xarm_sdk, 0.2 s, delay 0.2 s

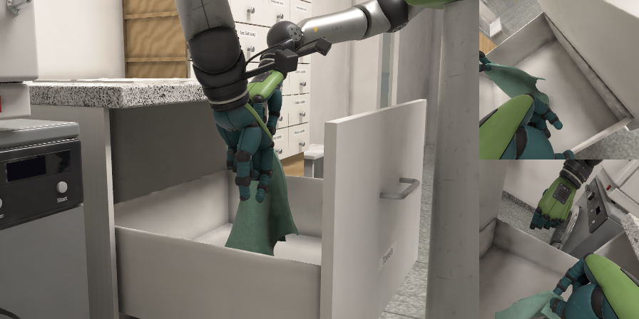R 308 220 794, -8 -2 -100, -23 97 0, 0, tips 14 40 123, 16 55 124, 7 45 63, -10 43 56, -22 42 51. L 147 378 744, -20 20 -96, -39 88 26, 20, tips 15 -22 124, 15 -71 126, 6 -44 74, -10 -40 66, -21 -39 60. Camera -442 842 923, 79 -59 -17, -60 -80 0
right.set_servo_cartesian([307.9, 220.4, 793.6, -179.9, -4.7, -166.6])
right.set_gripper_position(0)
right.move_thumb(14.4, 40.0, 122.6)
right.move_index(16.4, 54.7, 124.1)
right.move_middle(6.6, 44.7, 62.7)
right.move_ring(-10.1, 42.8, 55.9)
right.move_little(-21.8, 41.6, 51.2)
left.set_servo_cartesian([147.1, 378.0, 744.1, 164.7, -5.3, -154.4])
left.set_gripper_position(176)
left.move_thumb(15.0, -22.5, 124.5)
left.move_index(15.0, -71.3, 125.6)
left.move_middle(6.3, -43.6, 74.4)
left.move_ring(-9.7, -40.0, 66.2)
left.move_little(-20.9, -38.7, 59.6)

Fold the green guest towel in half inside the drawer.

right.set_servo_cartesian([299.9, 284.7, 827.8, -179.9, -5.5, -168.2])
right.move_thumb(19.8, 73.2, 104.5)
right.move_index(23.8, 21.5, 103.8)
right.move_middle(6.6, 44.8, 62.7)
right.move_ring(-10.6, 42.3, 56.5)
right.move_little(-21.3, 41.5, 51.6)
left.set_servo_cartesian([133.0, 400.8, 755.6, 161.8, -5.9, -155.0])
left.set_gripper_position(174)
left.move_thumb(15.2, -22.8, 124.8)
left.move_index(14.9, -71.1, 125.6)
left.move_middle(6.2, -43.8, 73.8)
left.move_ring(-9.7, -40.0, 66.3)
left.move_little(-21.5, -38.7, 59.5)
